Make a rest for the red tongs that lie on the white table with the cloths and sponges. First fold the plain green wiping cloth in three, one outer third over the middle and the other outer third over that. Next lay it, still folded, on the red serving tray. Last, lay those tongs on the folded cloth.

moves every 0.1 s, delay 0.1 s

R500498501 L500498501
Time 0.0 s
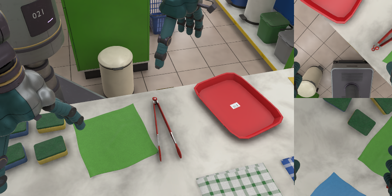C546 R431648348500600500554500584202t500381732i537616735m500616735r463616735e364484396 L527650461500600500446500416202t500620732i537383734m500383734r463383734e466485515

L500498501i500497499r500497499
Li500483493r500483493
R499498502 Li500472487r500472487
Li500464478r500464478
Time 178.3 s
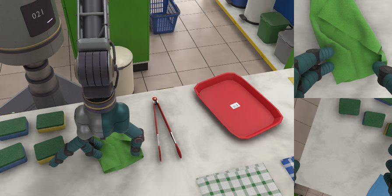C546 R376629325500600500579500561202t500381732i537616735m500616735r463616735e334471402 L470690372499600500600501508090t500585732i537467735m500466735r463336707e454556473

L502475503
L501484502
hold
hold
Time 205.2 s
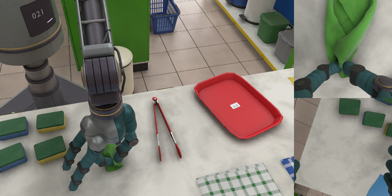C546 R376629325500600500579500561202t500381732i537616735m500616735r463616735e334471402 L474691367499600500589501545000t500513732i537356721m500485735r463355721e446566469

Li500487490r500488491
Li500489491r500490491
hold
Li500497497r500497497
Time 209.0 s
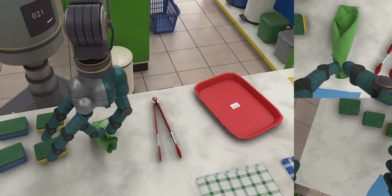C546 R376629325500600500579500561202t500381732i537616735m500616735r463616735e334471402 L470662375501600499590499543000t500513732i537336706m500485735r463336706e457532478

L495479510e504494505
L497486507e502501501
hold
hold
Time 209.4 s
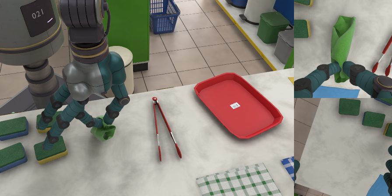C546 R376629325500600500579500561202t500381732i537616735m500616735r463616735e334471402 L469656378501600499591499542000t500513732i537336706m500485735r463336706e460524482

L499499501
hold
hold
hold
hold
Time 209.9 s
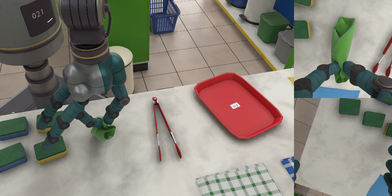C546 R376629325500600500579500561202t500381732i537616735m500616735r463616735e334471402 L469656378500600500591500542000t500513732i537336706m500485735r463336706e459525481

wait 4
L498490506
L496482510
L494475514
L493473516
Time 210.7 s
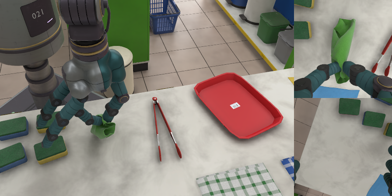C546 R376629325500600500579500561202t500381732i537616735m500616735r463616735e334471402 L468653379501600500591500542000t500513732i537336706m500485735r463336706e460522483

L493472517
L493472517
L493474517
L493474517
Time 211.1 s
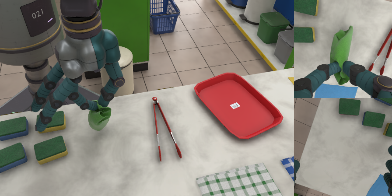C546 R376629325500600500579500561202t500381732i537616735m500616735r463616735e334471402 L466643385501600499591499542000t500513732i537336706m500485735r463336706e462510489

L493477516
L494480514
L496488509
hold
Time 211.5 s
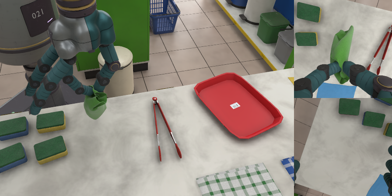C546 R376629325500600500579500561202t500381732i537616735m500616735r463616735e334471402 L463634391501600499591500542000t500513732i537336706m500485735r463336706e462502495

hold
hold
hold
hold
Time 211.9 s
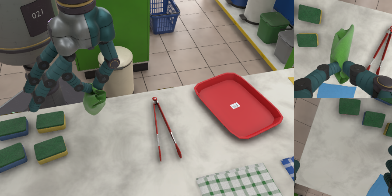C546 R376629325500600500579500561202t500381732i537616735m500616735r463616735e334471402 L463634391500600500591500542000t500513732i537336706m500485735r463336706e462501495

hold
L500498502
hold
hold
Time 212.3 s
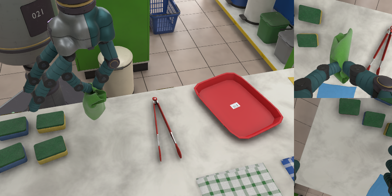C546 R376629325500600500579500561202t500381732i537616735m500616735r463616735e334471402 L463633391500600500591500542000t500513732i537336706m500485735r463336706e462501495

hold
L503471495
L506442486
L510411477e485490494
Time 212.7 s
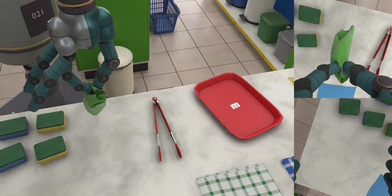C546 R376629325500600500579500561202t500381732i537616735m500616735r463616735e334471402 L463631391500600500591500542000t500513732i537336706m500485735r463337706e462501495

L509406477
L507433484
L501479496
L495546513
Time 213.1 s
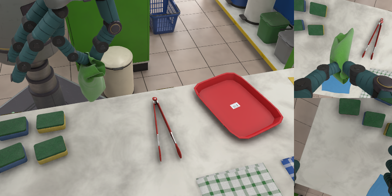C546 R376629325500600500579500561202t500381732i537616735m500616735r463616735e334471402 L467598382500600499591501542000t500513732i537336706m500485735r463336706e456495494

L489592526
L489584526
L499498503
L508413479e487490495
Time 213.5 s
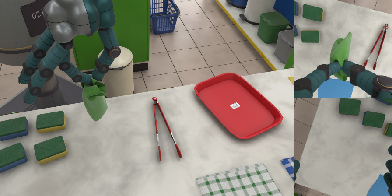C546 R376629325500600500579500561202t500381732i537616735m500616735r463616735e334472402 L464626389501600502591499542000t500513732i537336706m500485735r463337706e460500494

L505429485
L495524510
L491596527
R502499500 L496551515
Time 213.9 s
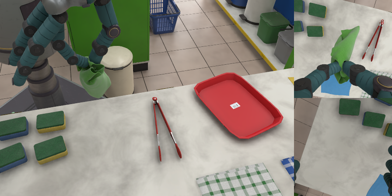C546 R376629326500600500579500561202t500381732i537616735m500616735r463616735e334472402 L465616387500600501591499542000t500513732i537336706m500485735r463336706e460500494

L502470494
L501450490
L497494503
R499499502 L496536513
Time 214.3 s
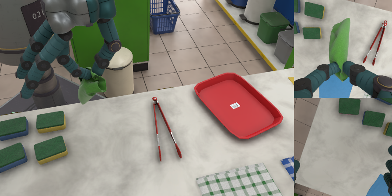C546 R377629325500600500579500561202t500381732i537616735m500616735r463616735e334471402 L465613385501600499591500542000t500513732i537336706m500485735r463336706e459496495

L497539511
L497523508
R499497502
L499497503
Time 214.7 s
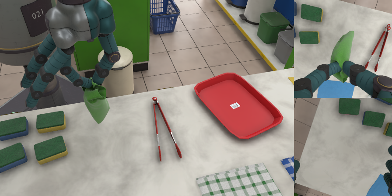C546 R377629325500600500579500561202t500381732i537616735m500616735r463616735e334472402 L464627389501600501591499542000t500513732i537336706m500485735r463336706e460500495

hold
hold
R501499501 L500499501
hold
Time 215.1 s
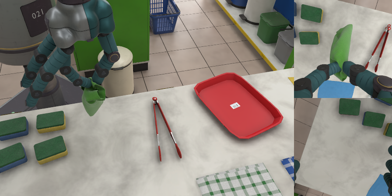C546 R376629325500600500579500561202t500381732i537616735m500616735r463616735e334471402 L463627390500600500591500542000t500513732i537336706m500485735r463336706e461500495

L500499501
L500499501
hold
hold
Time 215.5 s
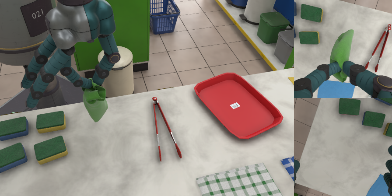C546 R376629325500600500579500561202t500381732i537616735m500616735r463616735e334471402 L464627389500600500591500542000t500513732i537336706m500485735r463336706e461500495

hold
hold
hold
hold
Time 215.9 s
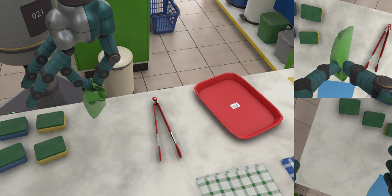C546 R376629325500600500579500561202t500381732i537616735m500616735r463616735e334471402 L464628389500600500591500542000t500513732i537336706m500485735r463336706e461500495

hold
hold
hold
hold
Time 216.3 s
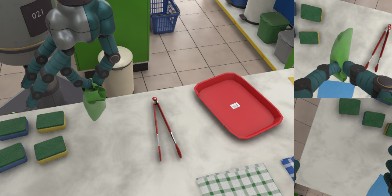C546 R376629325500600500579500561202t500381732i537616735m500616735r463616735e334471402 L464628389500600500591500542000t500513732i537336706m500485735r463336706e461500495

hold
hold
hold
hold
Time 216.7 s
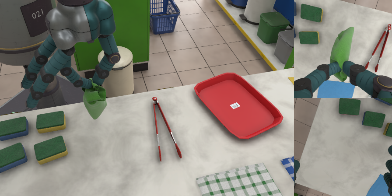C546 R376629325500600500579500561202t500381732i537616735m500616735r463616735e334471402 L464628389500600500591500542000t500513732i537336706m500485735r463336706e461500495

hold
hold
hold
hold
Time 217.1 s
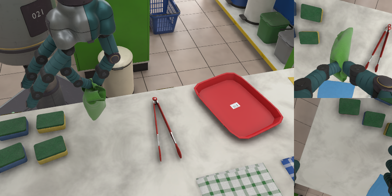C546 R376629325500600500579500561202t500381732i537616735m500616735r463616735e334471402 L464628389500600500591500542000t500513732i537336706m500485735r463336706e461500495

hold
hold
hold
hold
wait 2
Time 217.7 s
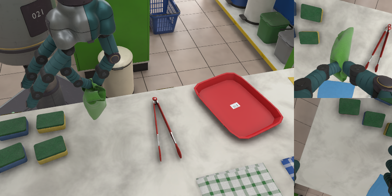C546 R376629325500600500579500561202t500381732i537616735m500616735r463616735e334471402 L464628389500600500591500542000t500513732i537336706m500485735r463336706e461500495

hold
hold
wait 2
L500490500
L505448490e494495498
